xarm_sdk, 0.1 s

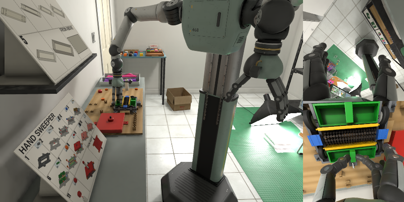R 303 -497 870, 8 9 -99, 68 72 12, 9, tips 0 -15 145, 23 78 145, 0 11 146, -23 78 145. L 455 359 1159, 0 0 -100, 0 -100 0, 126, tips 0 76 145, 23 -74 147, 0 -74 147, -23 -74 147. Base. Camera 1032 502 1400, -66 -63 -41, -69 72 0
right.set_servo_cartesian([303.0, -497.4, 870.1, 173.0, 0.0, 136.5])
right.set_gripper_position(61)
right.move_thumb(0.0, -15.3, 144.7)
right.move_index(23.0, 78.3, 145.0)
right.move_middle(0.0, 11.4, 146.1)
right.move_ring(-23.0, 77.9, 144.5)
left.set_servo_cartesian([455.2, 358.7, 1158.5, 180.0, 0.1, 0.0])
left.set_gripper_position(850)
left.move_thumb(0.0, 75.7, 144.9)
left.move_index(23.0, -74.1, 146.5)
left.move_middle(0.0, -74.1, 146.5)
left.move_ring(-23.0, -74.1, 146.5)
base.move(0.0, 0.0, 0.0)

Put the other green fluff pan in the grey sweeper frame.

right.set_servo_cartesian([303.6, -497.3, 864.5, 174.2, -0.2, 136.2])
right.set_gripper_position(0)
right.move_thumb(0.0, -7.6, 141.9)
right.move_index(23.0, 78.8, 144.6)
right.move_middle(0.0, -0.4, 141.4)
right.move_ring(-23.0, 78.0, 144.4)
left.set_servo_cartesian([454.9, 358.7, 1158.7, 179.9, 0.1, 0.0])
base.move(0.0, -0.2, 0.0)
